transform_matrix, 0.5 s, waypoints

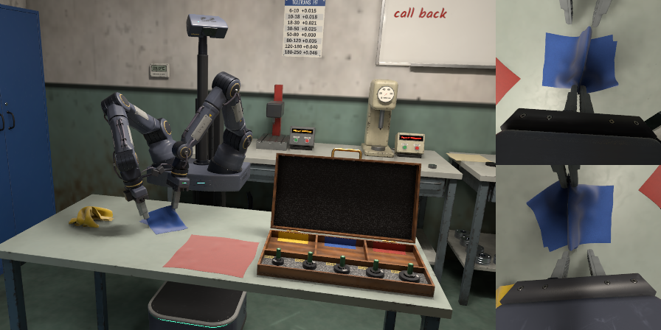R 536 -54 59, -18 18 -97, 70 71 0, 34. L 442 33 72, 11 -11 -99, -70 -71 0, 5. Base. Camera 1917 612 636, -95 -18 -24, -20 98 3
right matrix: -0.686 0.704 -0.184 0.536 0.680 0.711 0.182 -0.054 0.259 0.000 -0.966 0.059; gripper: 0.034
left matrix: 0.703 -0.702 0.111 0.442 -0.693 -0.712 -0.113 0.033 0.159 0.003 -0.987 0.072; gripper: 0.005
base: 0.000 0.000 0.000

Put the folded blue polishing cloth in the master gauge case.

right matrix: -0.687 0.704 -0.181 0.540 0.682 0.710 0.176 -0.061 0.252 -0.002 -0.968 0.059
left matrix: 0.701 -0.705 0.110 0.442 -0.696 -0.710 -0.110 0.033 0.155 0.001 -0.988 0.071; gripper: 0.007
base: -0.001 0.001 -0.001
